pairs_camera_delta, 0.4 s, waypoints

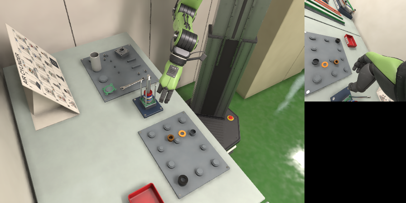R 57 -26 956, -19 55 81, -38 72 -58, 40, tips 15 19 124, 24 74 125, 6 74 125, -10 40 66. Base. Camera 881, 3 -64 -77

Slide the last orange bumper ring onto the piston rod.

position x=+61 y=+55 z=-39 rotation rx=+0.3 ry=-22.2 rz=-15.3 thumb thumb_x=+0 thumb_y=+0 thumb_z=+0 index index_x=+0 index_y=+0 index_z=+0 middle middle_x=+0 middle_y=+0 middle_z=+0 ring ring_x=+0 ring_y=+0 ring_z=+0 | base forward=+0 left=+0 turn_left=+0.0
